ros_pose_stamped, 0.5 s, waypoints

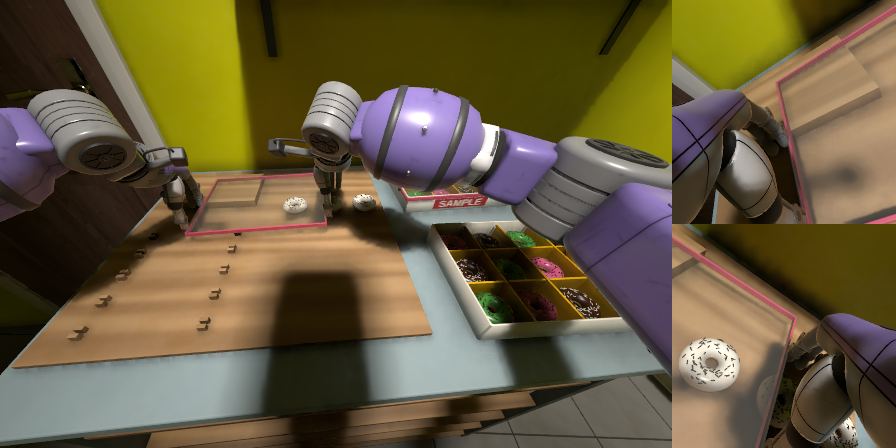R 642 -14 39, 1 -1 -100, 100 -4 1, 94, tips 11 -7 124, 20 102 125, 4 102 125, -13 102 122. L 610 269 39, 0 1 -100, -98 -18 -1, 61, tips 11 -9 124, 23 -85 125, 6 -85 125, -10 -40 66. Base. Camera 221 -6 323, 76 -5 -65, -7 -100 0
right_pose: {position: {x: 0.6418, y: -0.0138, z: 0.0393}, orientation: {x: 0.723, y: 0.691, z: 0.001, w: 0.005}}
right_gripper: {position: 0.0939}
right_thumb: {thumb_x: 0.0114, thumb_y: -0.0072, thumb_z: 0.1235}
right_index: {index_x: 0.0204, index_y: 0.1017, index_z: 0.1252}
right_middle: {middle_x: 0.0038, middle_y: 0.1016, middle_z: 0.1253}
right_ring: {ring_x: -0.0128, ring_y: 0.1018, ring_z: 0.1218}
left_pose: {position: {x: 0.6099, y: 0.2688, z: 0.0392}, orientation: {x: -0.768, y: 0.641, z: 0.002, w: 0.005}}
left_gripper: {position: 0.0614}
left_thumb: {thumb_x: 0.0111, thumb_y: -0.0085, thumb_z: 0.1243}
left_index: {index_x: 0.0233, index_y: -0.0851, index_z: 0.1253}
left_middle: {middle_x: 0.0061, middle_y: -0.0848, middle_z: 0.1254}
left_ring: {ring_x: -0.0098, ring_y: -0.0402, ring_z: 0.0662}
base: {forward: 0.0000, left: 0.0000, turn_left: 0.000}

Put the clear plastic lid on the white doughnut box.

right_pose: {position: {x: 0.6391, y: -0.0053, z: 0.0449}, orientation: {x: 0.720, y: 0.694, z: 0.004, w: 0.000}}
right_gripper: {position: 0.0908}
right_thumb: {thumb_x: 0.0318, thumb_y: -0.0056, thumb_z: 0.1237}
right_index: {index_x: 0.0271, index_y: 0.0990, index_z: 0.1261}
right_middle: {middle_x: 0.0038, middle_y: 0.1018, middle_z: 0.1252}
right_ring: {ring_x: -0.0127, ring_y: 0.1014, ring_z: 0.1217}
left_pose: {position: {x: 0.6102, y: 0.2609, z: 0.0458}, orientation: {x: -0.765, y: 0.645, z: -0.003, w: 0.002}}
left_gripper: {position: 0.0625}
left_thumb: {thumb_x: 0.0338, thumb_y: -0.0074, thumb_z: 0.1230}
left_index: {index_x: 0.0277, index_y: -0.0852, index_z: 0.1252}
left_middle: {middle_x: 0.0060, middle_y: -0.0844, middle_z: 0.1254}
left_ring: {ring_x: -0.0098, ring_y: -0.0399, ring_z: 0.0664}
